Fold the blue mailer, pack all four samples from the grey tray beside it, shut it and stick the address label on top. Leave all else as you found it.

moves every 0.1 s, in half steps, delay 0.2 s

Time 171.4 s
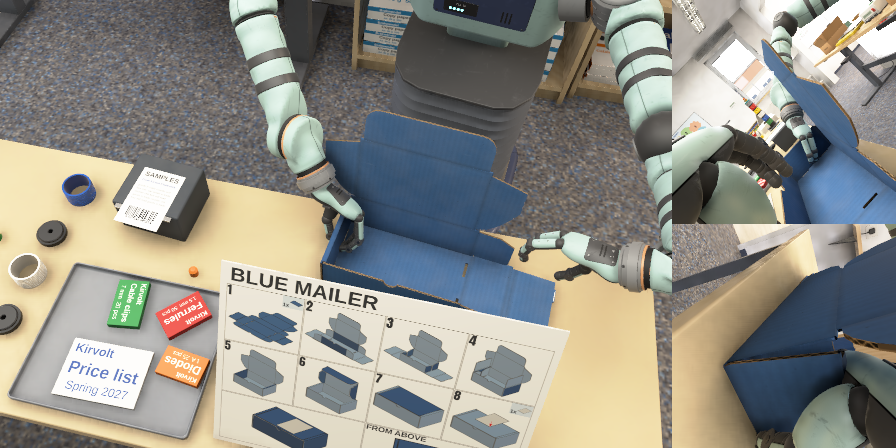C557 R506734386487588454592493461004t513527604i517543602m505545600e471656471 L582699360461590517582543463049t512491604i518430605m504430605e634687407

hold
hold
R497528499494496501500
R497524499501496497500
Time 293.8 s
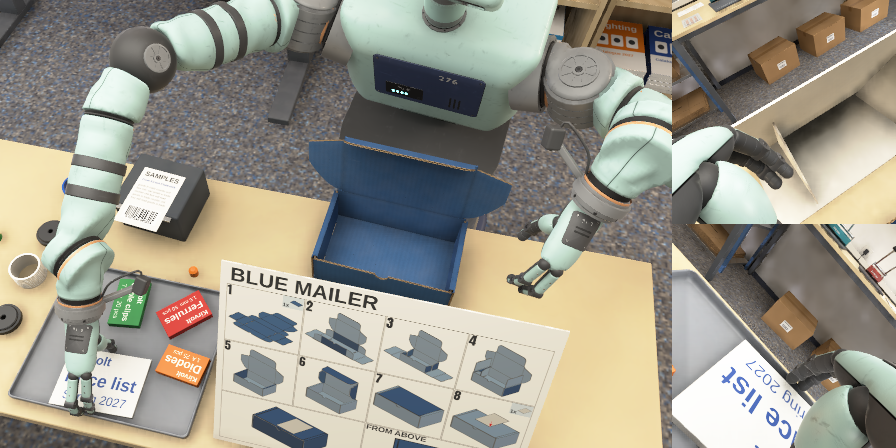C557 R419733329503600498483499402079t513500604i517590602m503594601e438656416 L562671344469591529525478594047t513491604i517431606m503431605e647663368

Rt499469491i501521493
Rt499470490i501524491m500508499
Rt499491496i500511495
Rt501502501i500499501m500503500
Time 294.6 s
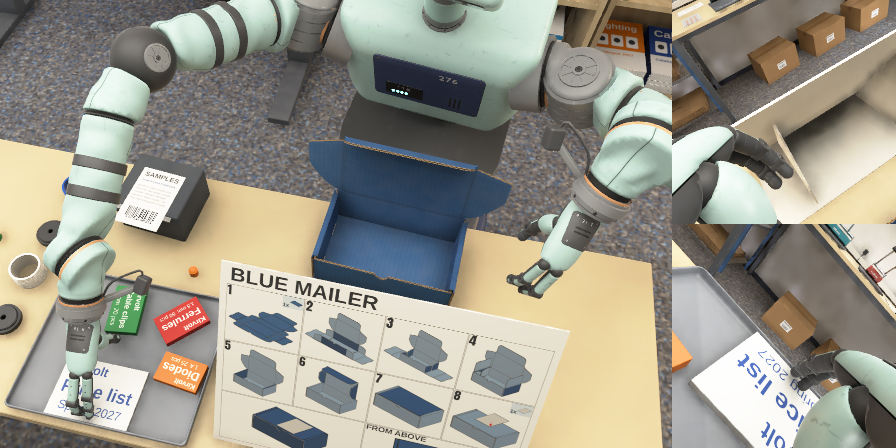C557 R419733330503600498483499401080t514482599i518598600m503597601e437656416 L562671344469591529525478594047t513491604i517431606m503431605e647663368

R501498513m501497502
R503498512t499500500m500495502
R502498510m500493502
Rm500492502
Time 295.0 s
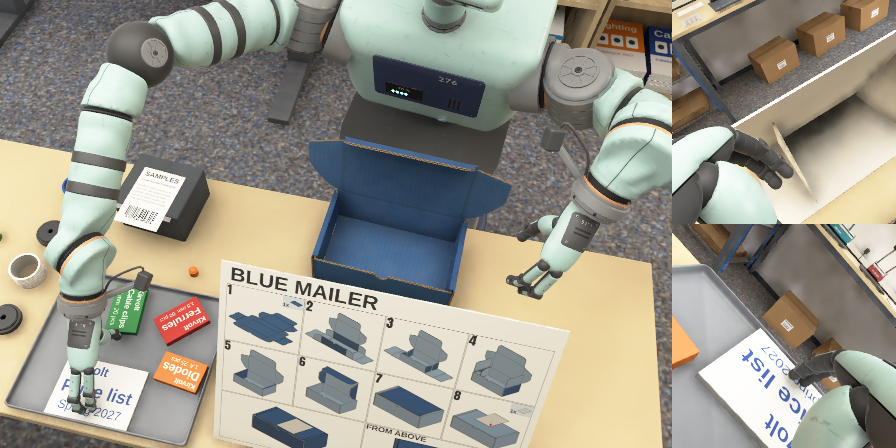C557 R419733332503600499483499401080t514483600i518596600m504601600e437654417 L562671344469591530525478594047t513491604i517431606m503431605e647663368

Rm500493502
Rm500493502
Ri500492504m500490504
Ri500479505m500484504
hold
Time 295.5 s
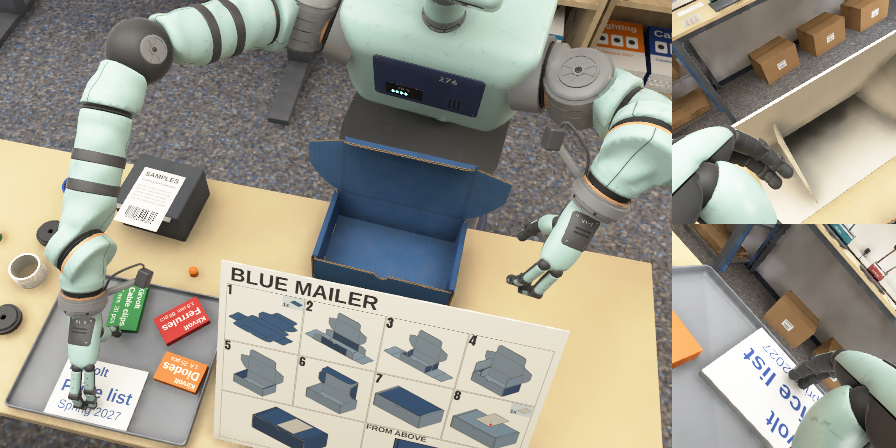C557 R419733332503600499483499401080t513483600i518596600m504598601e437654418 L562671344469591529525478594047t513491604i517431606m503431605e647663368

Ri500484502
Ri500481500
R500506504i499479499
Ri499479498m500495501
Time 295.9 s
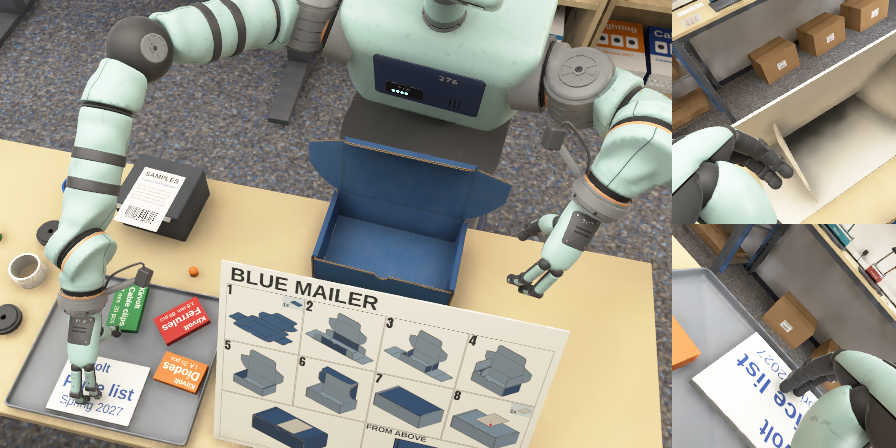C557 R419732332503600498483499401080t513483600i518578605m504588604e437654418 L562671344469591529525478594047t513491604i517431606m503431605e647663368

Rm500494501
Ri500496500m500493501
Ri500512502
Ri500518502
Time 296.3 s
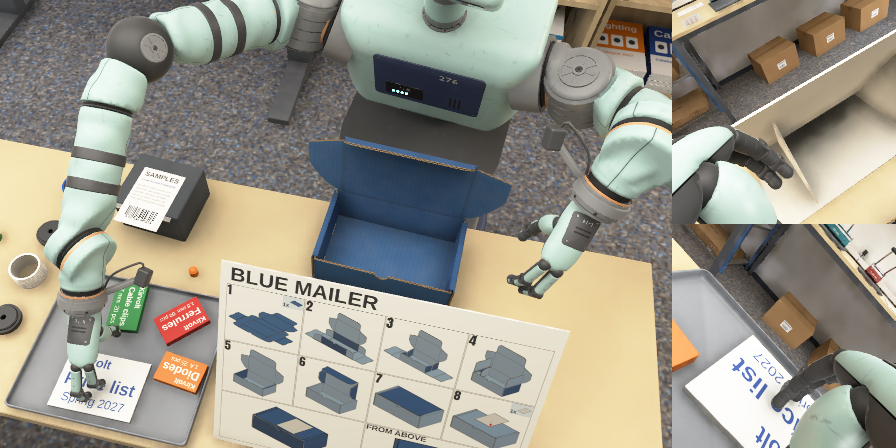C557 R419732332503600498483499401075t513483600i517558604m504583605e437654418 L562671344469591529525478594047t513491604i517431606m503431605e647663368

Ri501521500
Ri501521499
Ri501520496
R500506506508500499500i500501500
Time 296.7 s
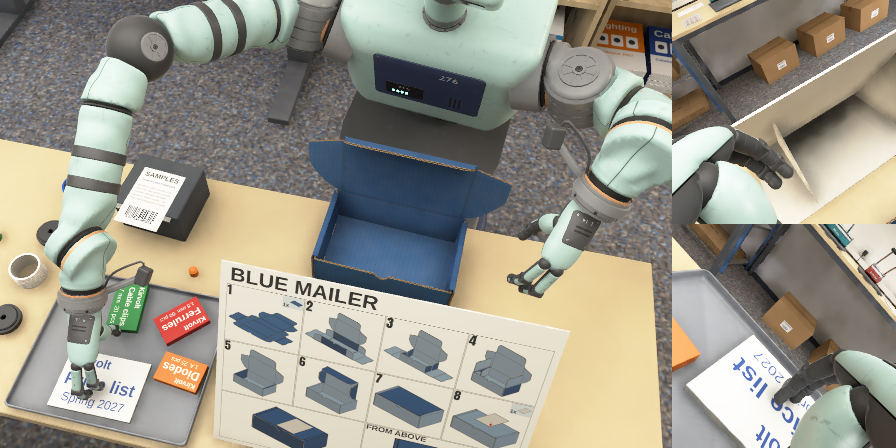C557 R419732332503600498483499401080t513483600i517571606m504580605e437654418 L562671344469591529525478594047t513491604i517431606m503431605e647663368

R500502506512500497500i500491501
R500500506514500496500i499488502
R500500506512500497500i500493501
R502502510
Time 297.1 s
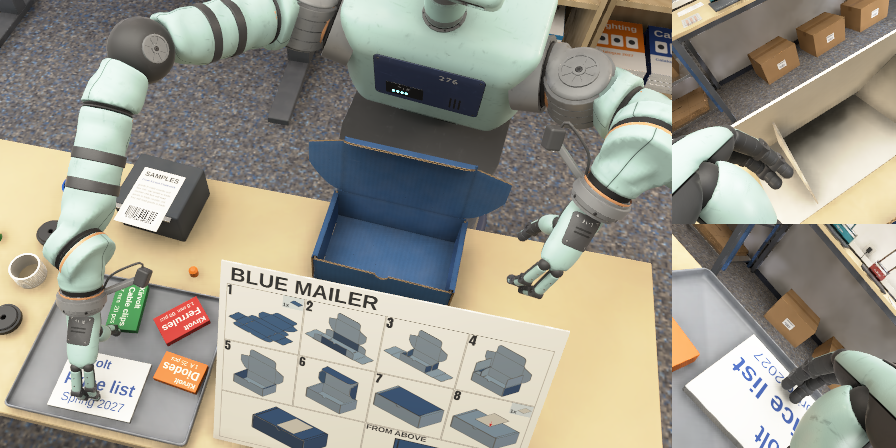C557 R419732332503600501483502401080t513483600i518581605m504580605e437654417 L562671344469591529525478594047t513491604i517431606m503431605e647663368

R502502514i500498500
R501504517
R502504516
R504502514504500498500
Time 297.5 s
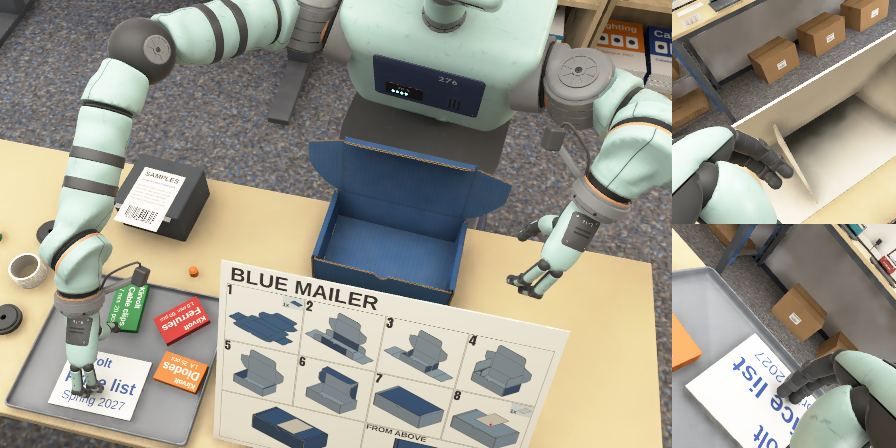C557 R419731334504600505483506402080t513483600i518574605m504579605e438653417 L562671344469591530525478594047t513491604i517431606m503431605e647663368

R503500512
R501496508
R502490504
R501484502m500495500
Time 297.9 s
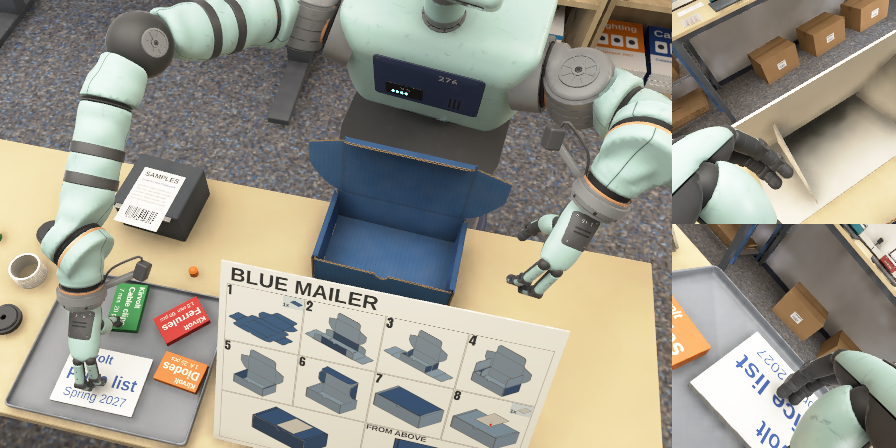C557 R420731336504600506483506402080t513483600i518573605m504578605e437651418 L562671344469591529525478594047t513491604i517431606m503431605e647663368

R501482502m500495500
R502488504
R502494504
hold
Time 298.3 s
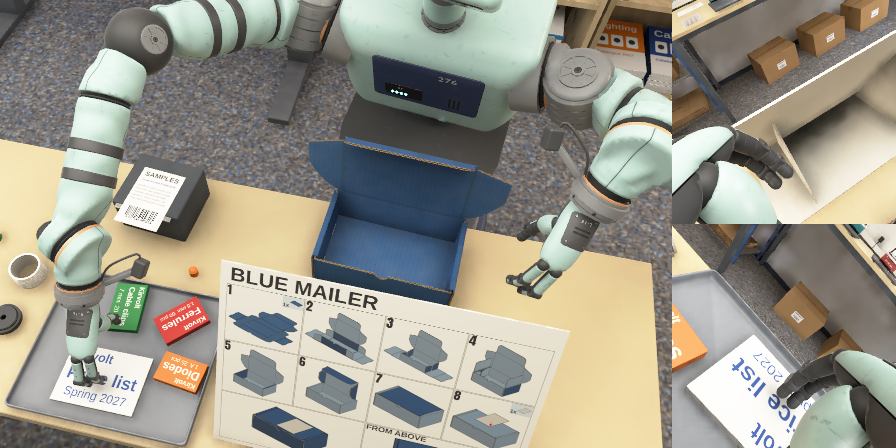C557 R420729336505600507483507402078t513483600i518573605m504574606e438650418 L562671344469591530525478594047t513491604i517431606m503431605e647663368

hold
R499498498498502501500t500506503i500511500m500517499
R500498494t500503502i500520497m500522498
R499500492496502502500t500498499i500520494m500521495
